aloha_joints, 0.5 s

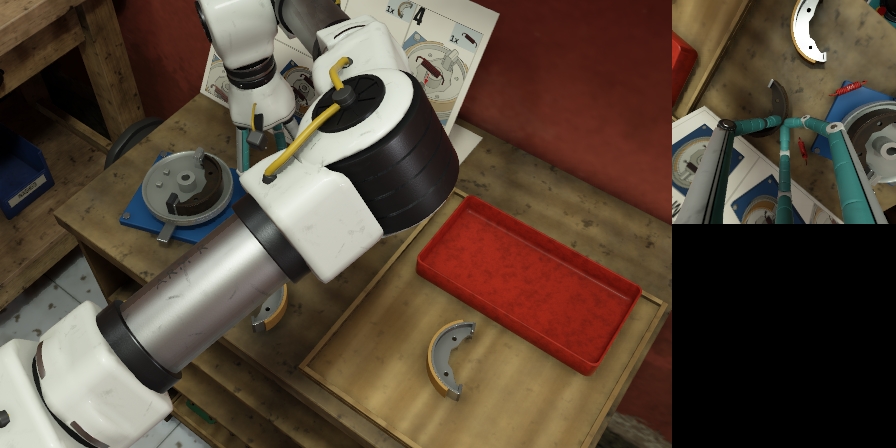R joints 122 30 -124 88 -75 79 139, 588 -159 49, 0 -19 -98, -1 98 -19, 3, tips 0 -11 200, 4 5 199, -5 5 199. Torso joints 254. Base. Camera 43 -523 858, 52 28 -81, 47 -88 0
[2.125, 0.528, -2.168, 1.529, -1.303, 1.382, 2.422, 0.02, 0.000, -0.011, 0.200, 0.004, 0.005, 0.199, -0.005, 0.005, 0.199, 0.254, 0.000, 0.000, 0.000]

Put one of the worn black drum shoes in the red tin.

[2.143, 0.531, -2.160, 1.527, -1.291, 1.404, 2.414, 0.00, 0.000, 0.002, 0.195, -0.007, -0.005, 0.194, 0.006, -0.004, 0.194, 0.254, 0.000, 0.000, 0.000]
